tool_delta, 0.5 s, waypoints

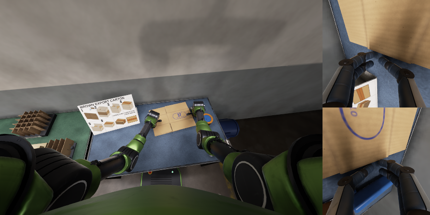R 309 934 556, -3 80 60, -30 -58 76, 10, tips 0 -14 145, 12 14 146, -12 13 147. L -110 934 446, -28 80 53, 12 58 -80, 9, tips 0 14 146, 12 -13 147, -12 -13 146. Base. Head 0 57. Camera 960, 0 84 54, 100 0 0

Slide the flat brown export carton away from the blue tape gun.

R523484494500500500501t500499501i500500500m500500501 L495519495500500500501t500500500i500500500m500500500 B500500500 E501500
